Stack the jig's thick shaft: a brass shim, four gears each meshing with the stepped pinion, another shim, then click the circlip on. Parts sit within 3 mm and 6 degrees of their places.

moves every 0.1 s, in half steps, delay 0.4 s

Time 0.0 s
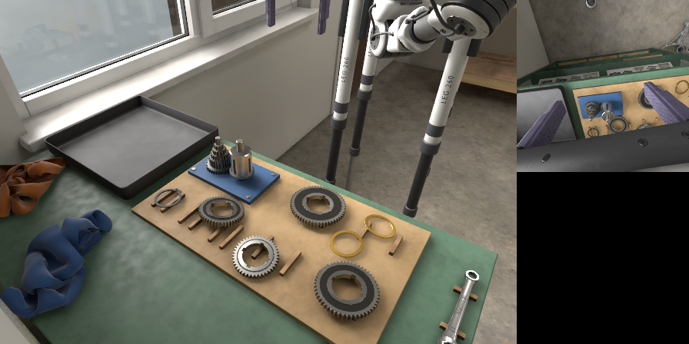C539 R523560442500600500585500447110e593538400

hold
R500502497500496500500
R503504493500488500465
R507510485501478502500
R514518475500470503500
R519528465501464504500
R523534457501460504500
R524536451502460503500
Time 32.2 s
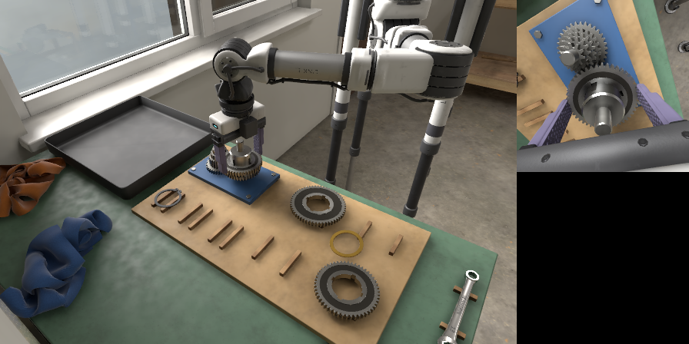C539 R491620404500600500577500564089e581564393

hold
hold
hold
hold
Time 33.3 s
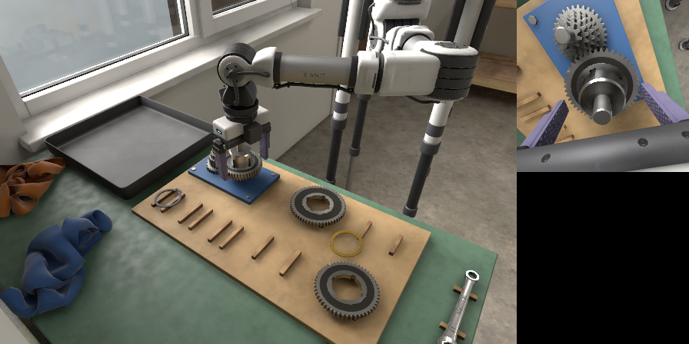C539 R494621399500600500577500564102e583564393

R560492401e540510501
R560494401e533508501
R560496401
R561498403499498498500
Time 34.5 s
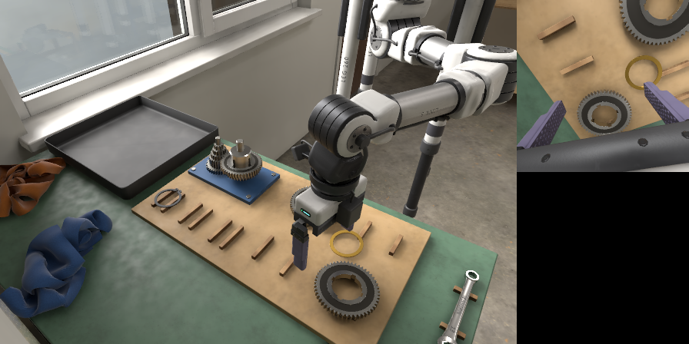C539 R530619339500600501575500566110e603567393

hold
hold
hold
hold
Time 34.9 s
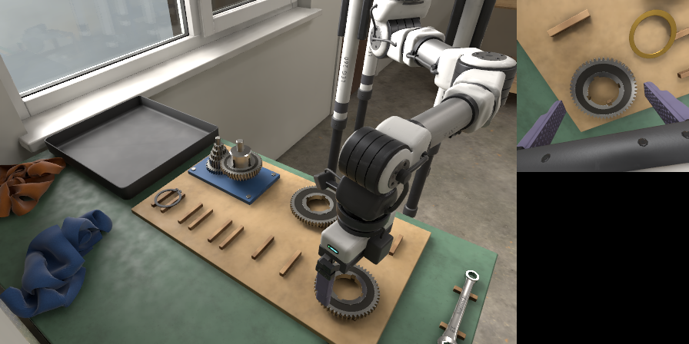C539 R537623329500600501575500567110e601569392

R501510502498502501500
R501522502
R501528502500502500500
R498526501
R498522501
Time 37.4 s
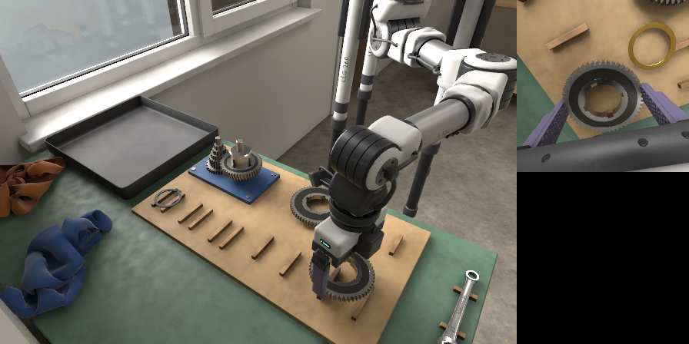C539 R534623335499600500575500566099e603570392

R443456596
R443458596504500502500
R442462595502502503500
R441466593502502503500
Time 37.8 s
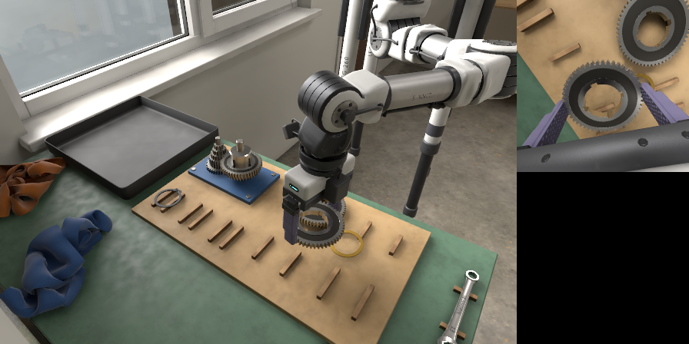C539 R523612352498600502576500565099e604564393

R439470594
R442472598504500502500
R442480598
R440490596504502502500
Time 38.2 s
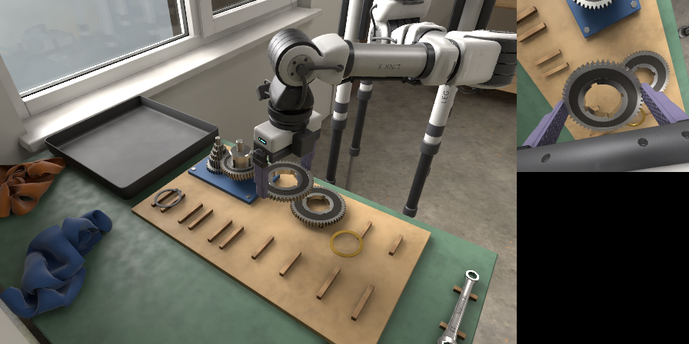C539 R512605371496600503576501565099e601560394

R445506585502502503500
R456520570502502503500
R474534543502500503500e479528495
R485540520e491530494
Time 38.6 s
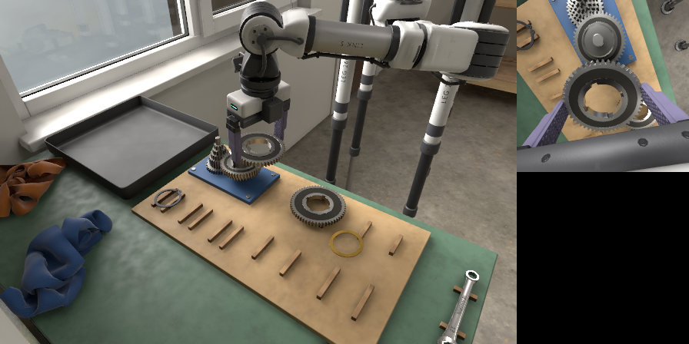C539 R500601391495600505576500565099e593556394

R495528503
R498510501
hold
hold
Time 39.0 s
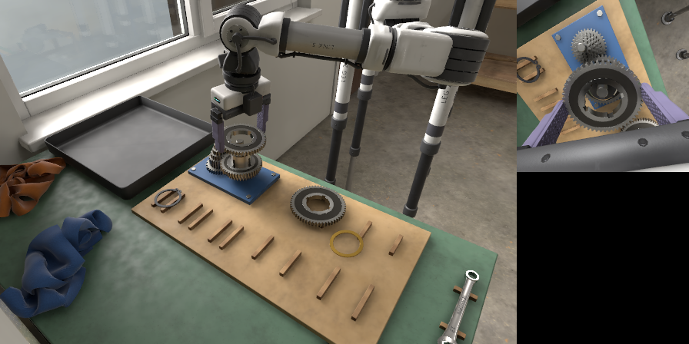C539 R492604403494600507577501564099e585558394

hold
R501498502
R501502502
R503506500502500499500
R502508499
R500508500
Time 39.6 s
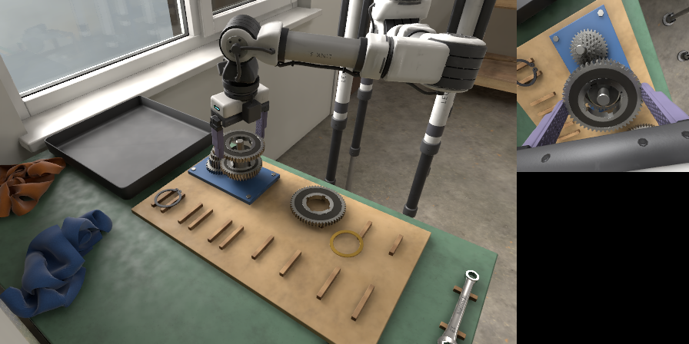C539 R491609403493600507577501564099e585561393

R496506505
R496504508
R497504507499500498500
R500506503498500497500
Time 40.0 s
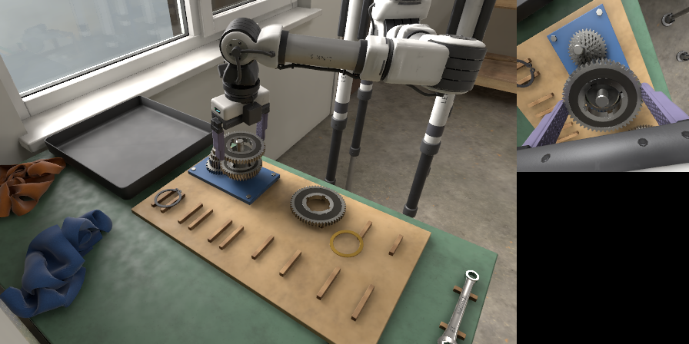C539 R492610403494599508577500564099e585561393

R501508502494500495500
R502506499491500494500
R502506499491500494500
R502508499493500493500
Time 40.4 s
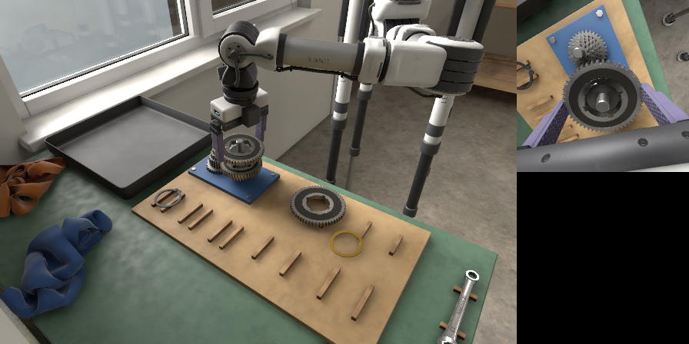C539 R491611404494600507577500564099e584562393

R502508499
R500508500
R500510500
R501510502
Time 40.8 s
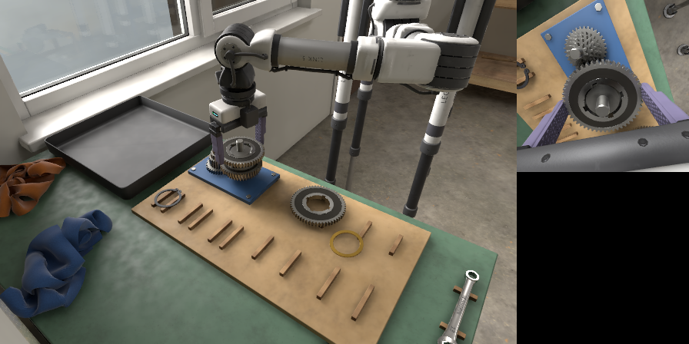C539 R491613404498600502577500564099e582560393

R501510502
R500510500
R500512500499500498514
R500508503
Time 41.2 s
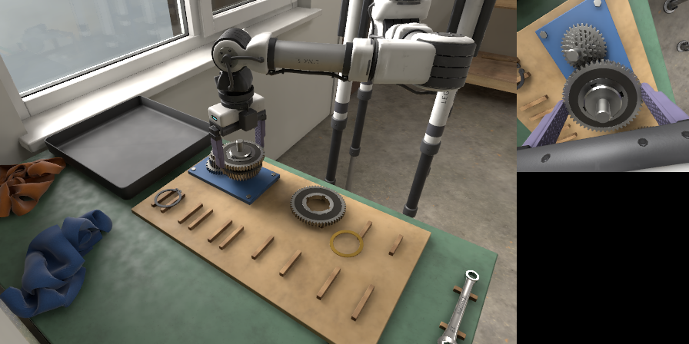C539 R491616404500600500577500564099e581560393

hold
hold
R500500500
hold
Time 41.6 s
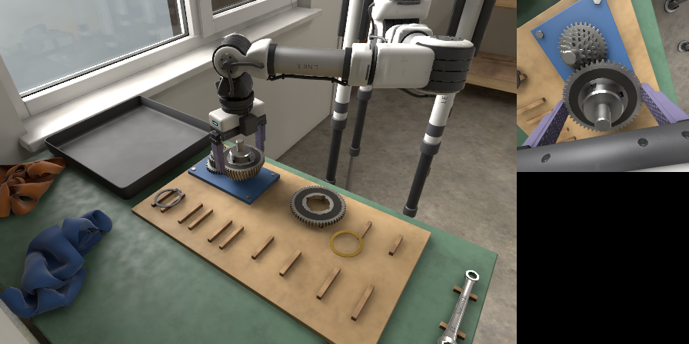C539 R491619404500600500577500564099e581562393

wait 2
R505482497
R513466491
R534464476
R557474460501498502500
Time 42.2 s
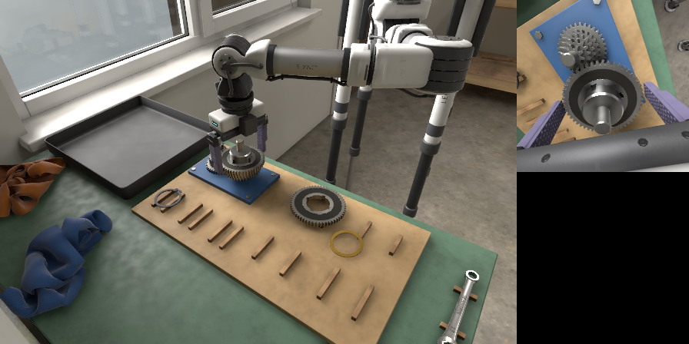C539 R491619404501600499577500564110e580562393

R577486443
R587496436500498500500
R593506434
R594510436500498500500
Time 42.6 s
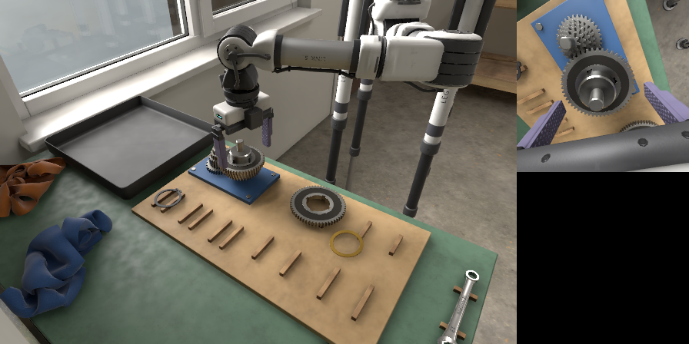C539 R496614401500600499577500564110e584559393

R593516437
R591522438502496499500
R584530443
R575536450
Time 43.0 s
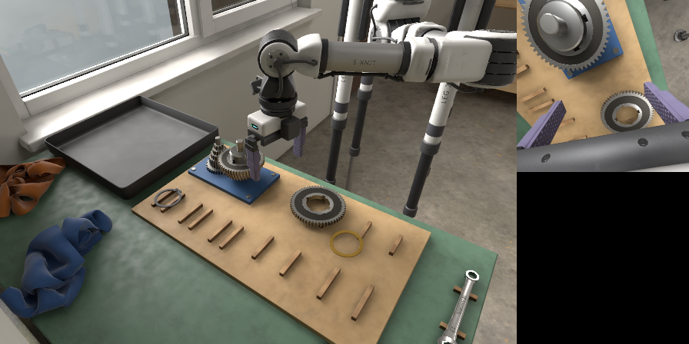C539 R513613389500600499576501565110e601560394

R552540466500498500500
R529536482
R511524495
hold
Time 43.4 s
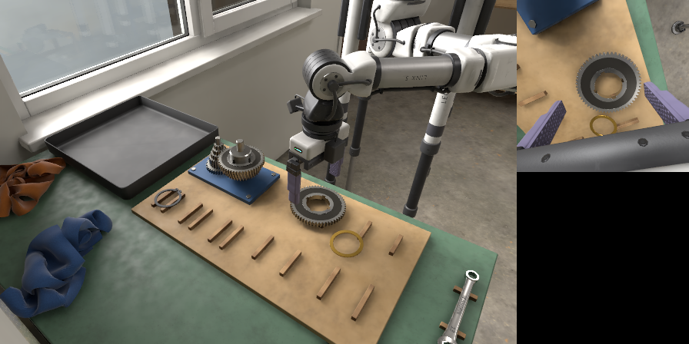C539 R531618377500600500575500566110e618563396

hold
hold
R497510500
R496522501
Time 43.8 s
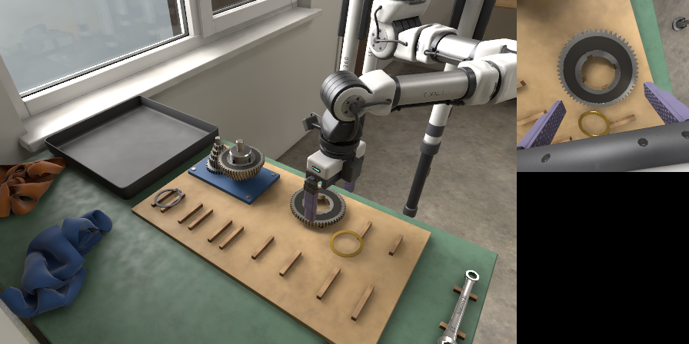C539 R537624373500600500574500567110e624567398

R493530505
R493528507
R489520513
R487512516
R487506516501502502500
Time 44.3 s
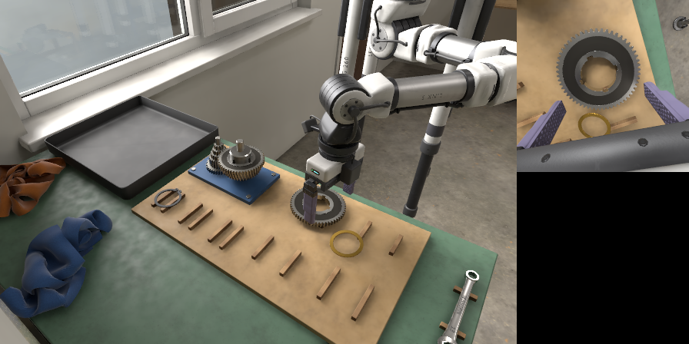C539 R536626373500600500574500567110e623568398

R489504513
hold
hold
hold
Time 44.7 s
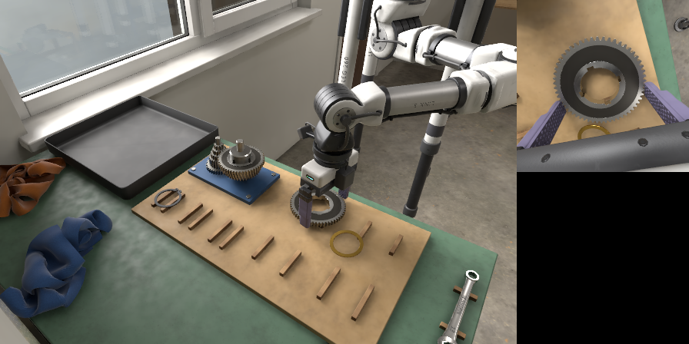C539 R534630375500600500574500567110e622569397

R500500500500500500485
hold
hold
hold
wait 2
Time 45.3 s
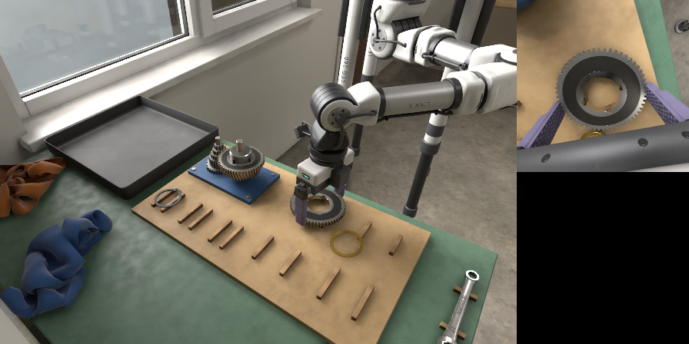C539 R533631377499600501575500566110e621570397

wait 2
R498476501
R493452505
R476422515501498502500
R458408527502498503500
R436406538503500505500
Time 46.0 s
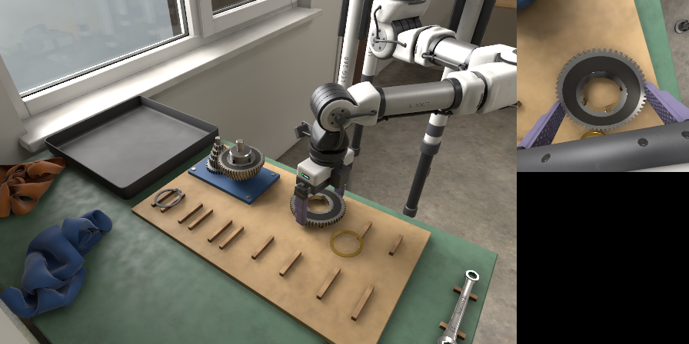C539 R533631377499600501575500566109e621570397

R422416545503500505500
R411428551505498504500
R408438553505498504500
R406452557505500504500
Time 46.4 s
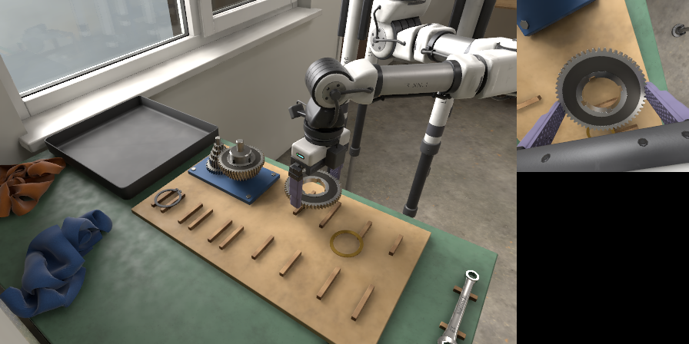C539 R529618380498600502574500567109e618564396

R407468559503500505500
R419494552503498505500
R441520542503498505500
R465540527
